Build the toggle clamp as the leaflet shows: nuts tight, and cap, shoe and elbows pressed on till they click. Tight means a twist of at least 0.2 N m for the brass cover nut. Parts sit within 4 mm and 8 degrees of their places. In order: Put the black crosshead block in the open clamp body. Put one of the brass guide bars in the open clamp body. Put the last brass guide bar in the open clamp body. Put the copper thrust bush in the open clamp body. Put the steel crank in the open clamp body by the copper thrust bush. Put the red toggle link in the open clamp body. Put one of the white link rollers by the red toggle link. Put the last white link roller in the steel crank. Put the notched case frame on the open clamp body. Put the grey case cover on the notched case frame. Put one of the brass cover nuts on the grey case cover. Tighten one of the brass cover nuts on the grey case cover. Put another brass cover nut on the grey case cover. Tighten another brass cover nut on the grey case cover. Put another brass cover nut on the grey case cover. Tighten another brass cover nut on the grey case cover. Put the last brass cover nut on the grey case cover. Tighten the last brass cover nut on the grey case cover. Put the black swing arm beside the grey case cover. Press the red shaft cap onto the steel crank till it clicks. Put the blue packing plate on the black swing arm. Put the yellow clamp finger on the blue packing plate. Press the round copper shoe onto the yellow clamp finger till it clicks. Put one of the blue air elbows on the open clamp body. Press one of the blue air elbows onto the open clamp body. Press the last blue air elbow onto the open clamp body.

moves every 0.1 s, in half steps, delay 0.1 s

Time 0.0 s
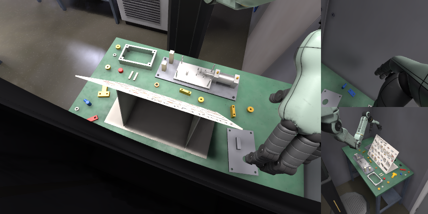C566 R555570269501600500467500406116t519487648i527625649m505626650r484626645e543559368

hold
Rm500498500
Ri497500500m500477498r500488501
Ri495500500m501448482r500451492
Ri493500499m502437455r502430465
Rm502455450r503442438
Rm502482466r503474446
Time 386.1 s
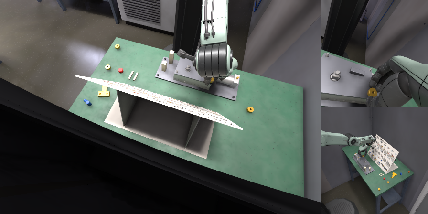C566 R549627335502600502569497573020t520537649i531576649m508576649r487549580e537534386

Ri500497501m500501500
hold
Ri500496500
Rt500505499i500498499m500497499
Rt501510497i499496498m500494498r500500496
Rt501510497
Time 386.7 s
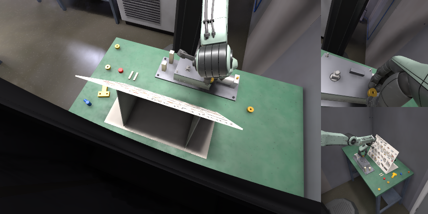C566 R549627336502600502569497573019t520537648i531573650m508575649r487549580e537534386

Rt501511497i499495498m500495498
Rt501513497i499493498m500494498r500500497
Rt501514496m500493498r500500497
Rr500500497
Ri499493498r500501497
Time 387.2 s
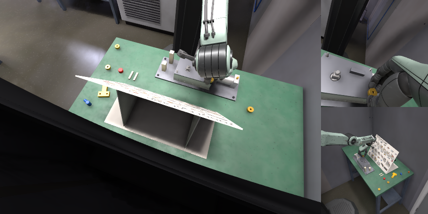C566 R549627335502600502569497573015t520539648i531572650m508574649r487549574e537533386

Rr500501497
hold
R500500500500502500500r500501497
R500500500500514500500
R500500500500524500500
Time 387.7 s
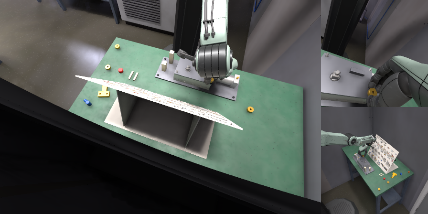C566 R549627335502600502569497572015t520539648i531572650m508573649r487550570e537534386

R500500500500530500500t501514496m499493497r500501499
R500500500500534500500t502515496i498492498m499492497
R500500500500534500500t501514496i498493498m499493497
R500500500498534499500
R500500500498534499500
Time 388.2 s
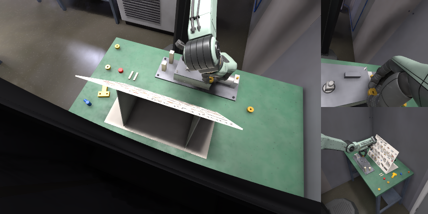C566 R549627336502600502587497550014t520539648i531572650m508573649r487552568e535548397

R500500500500534500500
R500500500500534500500
R502500501498534499500
R500500500498534499500
R500500500500534500500t502515495i499492497
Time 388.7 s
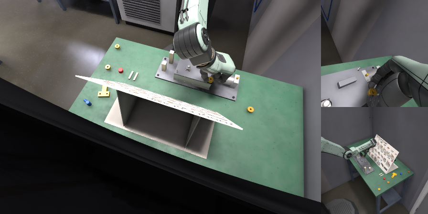C566 R549627336503600501598497518015t519539648i530572650m507573649r487552568e533558409

R500500500500534500500t501513496i499493497
R500500500500534500500
R500498500500532500500
R500498500499532502500
R502500501499534502500
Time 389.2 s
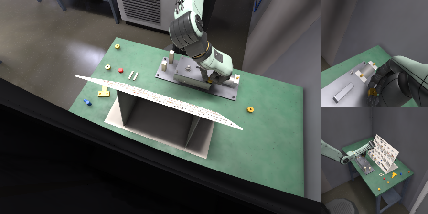C566 R549627337503600501599497486014t519539648i531572649m507573649r487552568e533566419

R502500501498534499500
R500498500498534499500
R500498500500534500500t502514496
R500498500500534500500t502513496
R500498500500534500500
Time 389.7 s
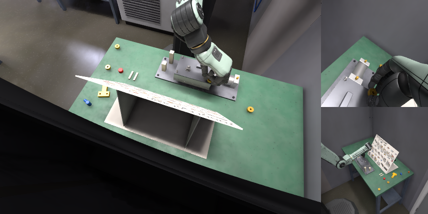C566 R549627337503600499590497457014t519539648i531572649m507573649r487552568e536572430

R500498500499534502500
R500498500497534500500
R500498500498524499500
hold
hold
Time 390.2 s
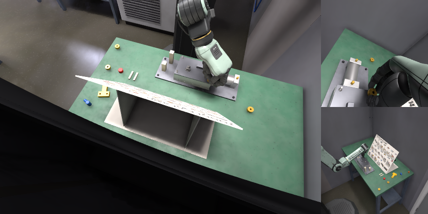C566 R550627337503600498571497430014t520539648i531572649m507573649r487552568e538576439

R500498500500514500500
R500498500500530500500t501516495i498492498m500493497
R502498501499534502500t501514496i499493498m500494498
R502500501499534502500t501513496
R500500500500534500500t501514495i499492497m500493497
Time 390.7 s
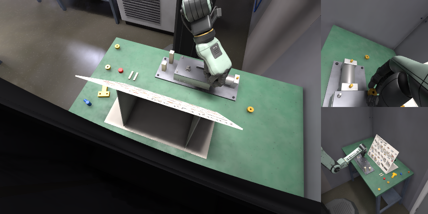C566 R550627337502600498557497418014t519539648i531572650m507573649r487552568e540578444

R500500500500534500500t502517494i498492497m500492496
R500500500500534500500t501513496i498493498m500494497
R500498500500534500500
R500498500499534502500t502516495i498492497m500493497
R500498500499534502500t502515496i499492498
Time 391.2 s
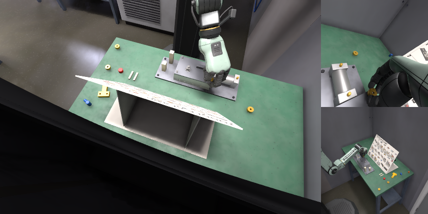C566 R550627337502600498530497405014t519539648i531572650m507572649r487552568e542579450

R500498500500534500500t502517495i498491497
R500498500500534500500t502519494i498490497m500491497
R500498500499534502500t502520493m500491496
R500500500499534502500i498490496
R500500500500534500500
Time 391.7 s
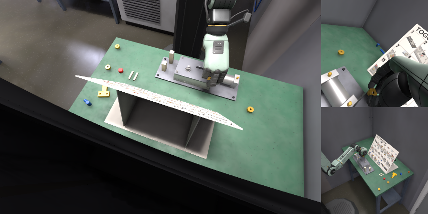C566 R551627337501600497498497400014t519539648i531572650m507572649r487552568e545580454

R500500500500532500500
R500500500500532500500
R500498500502534501500
R500498500502534501500
R500500500500534500500
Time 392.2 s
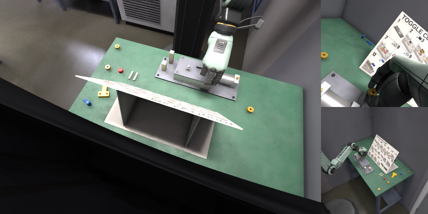C566 R551627337499600497462497407014t519540648i531572649m508572649r487552568e547580452

R500498500500534500500
R500498500500534500500
R500498500500534500500
R500498500502532501500
R500498500502520501500t502517495i498491497m500493497
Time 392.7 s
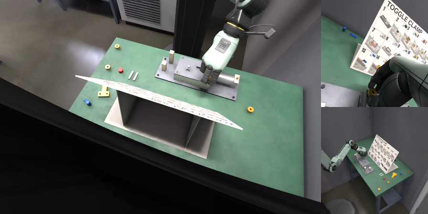C566 R551627336499600497434497425014t519540648i531572649m508572649r487552568e550578447

Rt501513496i499493498m500494498
hold
hold
hold
R500500500500514500500
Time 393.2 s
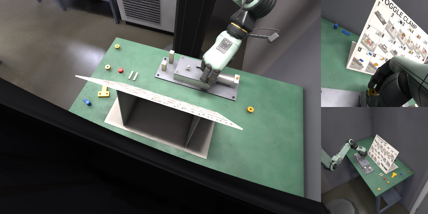C566 R552627336498600498428497431014t519540648i531572650m508573649r487552568e551578445

R500500500500528500500
R500498500500534500500
R500498500500534500500
R500500500500534500500
R500500500500534500500t502513496i498493498
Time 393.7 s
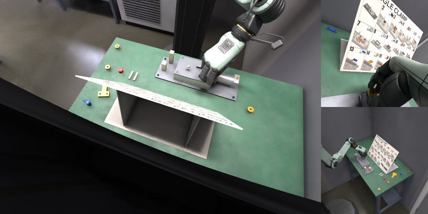C566 R552627336498600498415497447014t519540648i531572650m508573649r487552568e553575439

R500500500503534500500
R500500500503534500500
R500500500500534500500
R500500500500534500500
R500498500501534498500
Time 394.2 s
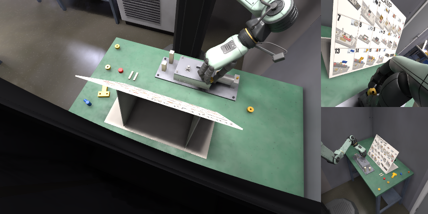C566 R551627335497600498402497481014t520540648i531572650m508572649r487552568e557571429

R500498500503534500500
R500500500502534501500
R500500500500534500500
R500498500500534500500
R498498499501534498500
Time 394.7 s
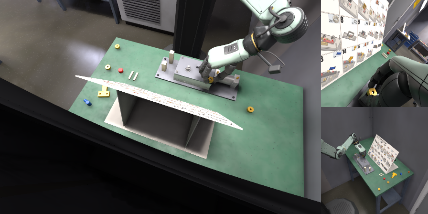C566 R551627335497600500401497511014t520540648i531573650m508572649r487552568e560564418

R498500499501534498500
R500500500500534500500
R500498500500534500500
R500498500501534498500
R500500500501534498500
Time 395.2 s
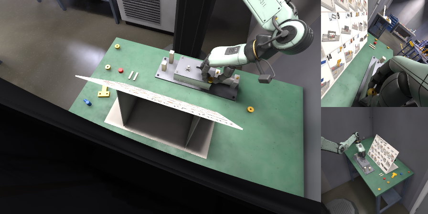C566 R551627335497600500411497546014t520539648i531572650m508572649r487552568e561556407

R500500500500532500500
R500500500500532500500
R500498500501532498500
R500498500501520498500
hold
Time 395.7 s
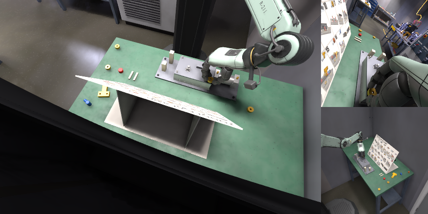C566 R551627334497600501428497570014t520540648i531573650m508572649r487552568e560545396

R499498502
hold
Rt501514496i498492497m500493497
Rt501512497i498493498m500495498
Rt500504499i500498499m500498499
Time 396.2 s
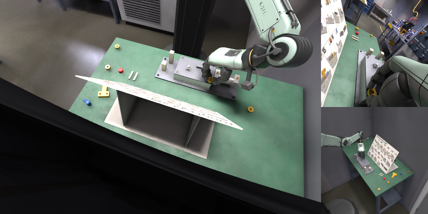C566 R550627334498600502432497573014t520539648i531572650m508572649r487552568e560544395

Rt501500500i500501500m500501500
Rt500499500
R500500500i500501500m500501500
Rt500499500i500501500m500501500
Rt500498500i500503500m500503500
Rt500497500i500504500m500504500
Ri500503500m500503500
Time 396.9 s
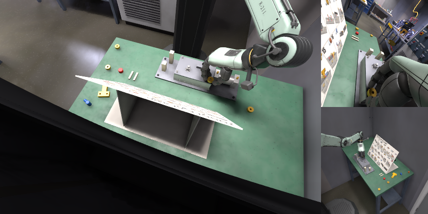C566 R550627335498600502432497573021t520536648i531576650m508575649r487552568e560544395

Rt500499500i500502500m500502500r500498505
Rr500497508
Rr500497508
Rr500499506
Rr500500504
